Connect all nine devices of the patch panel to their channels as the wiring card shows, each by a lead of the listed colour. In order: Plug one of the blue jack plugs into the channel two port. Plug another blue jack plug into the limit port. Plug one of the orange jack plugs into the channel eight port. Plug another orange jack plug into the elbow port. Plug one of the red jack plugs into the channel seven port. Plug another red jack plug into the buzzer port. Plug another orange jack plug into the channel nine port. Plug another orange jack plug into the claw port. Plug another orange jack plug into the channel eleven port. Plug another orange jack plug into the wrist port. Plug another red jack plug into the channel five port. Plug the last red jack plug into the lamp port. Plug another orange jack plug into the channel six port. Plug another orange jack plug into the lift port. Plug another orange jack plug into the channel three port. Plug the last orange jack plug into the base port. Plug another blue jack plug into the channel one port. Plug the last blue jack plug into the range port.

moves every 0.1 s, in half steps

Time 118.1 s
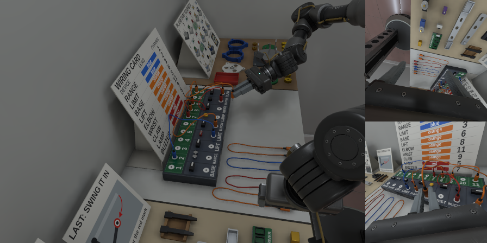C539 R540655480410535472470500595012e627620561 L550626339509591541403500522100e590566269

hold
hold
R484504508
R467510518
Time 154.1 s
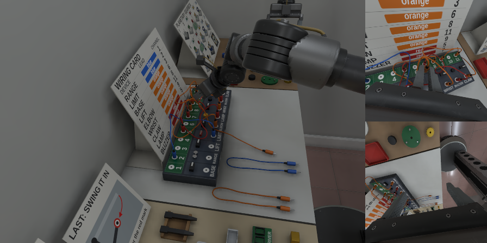C539 R593627527491591459597500478100e660565571 L506647469448572546567500575011e545565383

L483502507507504507500
hold
L499500502
hold
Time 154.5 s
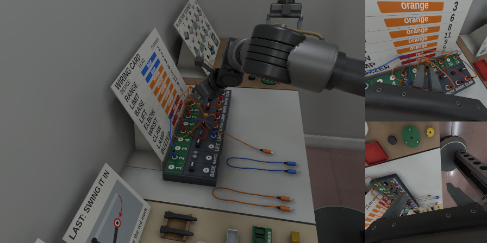C539 R593627527491591459597500478100e660565571 L505647470447570548568500574011e544567382

hold
hold
hold
hold
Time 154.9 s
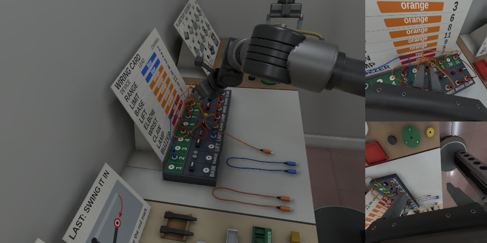C539 R593627527491591459597500478100e660565571 L505647470447570548568500574011e544567382

hold
hold
L480506493502500501500
L460516487
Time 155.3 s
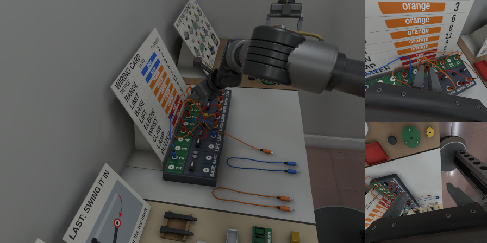C539 R593627527491591459597500478100e660565571 L502648469447569549568500574011e544567381

L453538484e492530494
L459558486
L476566493
L492566497
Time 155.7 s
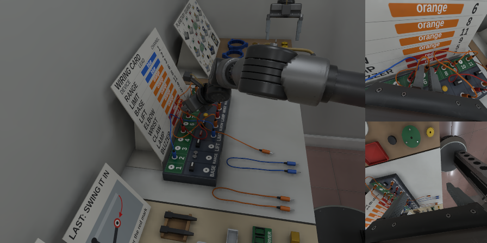C539 R593627527491591459597500478100e660565571 L495660467447569549568500574011e542576381

L500556500e496552502
L501542498e493548495
L501528498e496534495
L501518498
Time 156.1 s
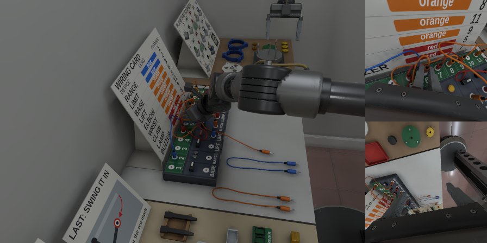C539 R593627527491591459597500478100e660565571 L495668467447569549568500574011e542585380

L500514500
L500516500
L500518500
L500524500
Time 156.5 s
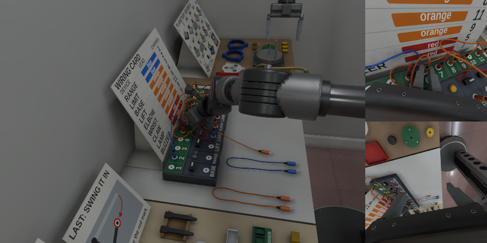C539 R593626527491591459597500478100e660565571 L495671467446569549568500574012e542588381

L501528498
L501532498
L501532498
hold
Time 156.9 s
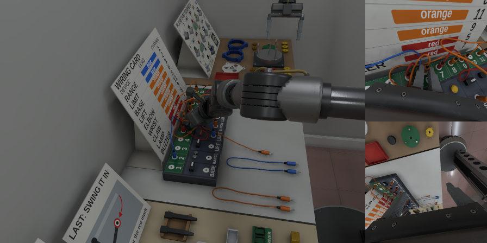C539 R594626527490591459597500478100e660565571 L495672467445567550567500574012e542590380

hold
hold
hold
hold
